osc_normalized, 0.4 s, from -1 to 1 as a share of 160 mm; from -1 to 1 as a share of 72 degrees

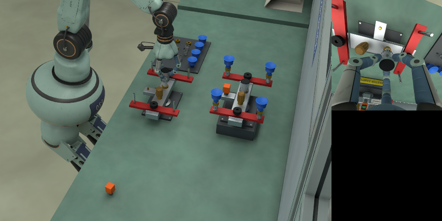R 348 -1 135, 0 0 -100, 26 96 0, 27, tips 0 -21 146, 19 11 145, -18 10 146. Base. Camera 791 -1382 1230, -23 71 -66, 95 30 -1

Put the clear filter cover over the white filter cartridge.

[-0.001, 0.002, -0.097, 0.000, 0.000, 0.000, 0.83, 0.000, 0.000, 0.000, 0.008, -0.003, 0.005, 0.002, 0.008, 0.000, 0.000, 0.000, 0.000]
